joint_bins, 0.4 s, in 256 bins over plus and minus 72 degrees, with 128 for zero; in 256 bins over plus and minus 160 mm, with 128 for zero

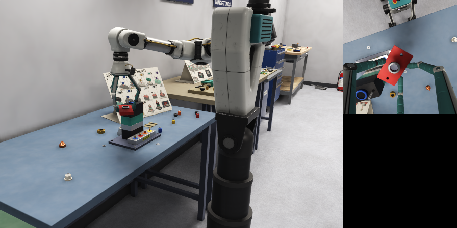R joints 69 40 -70 112 76 -101 25, 545 -145 194, 1 0 -100, 74 68 0, 54, tips 0 -48 199, 20 15 198, -22 15 198. Torso joints 423. Base. Camera -237 823 548, 47 -84 -29, -87 -49 3

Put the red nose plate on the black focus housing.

138 135 127 122 136 128 145 56 128 128 128 128 128 128 128 128 128 128 128 128 128
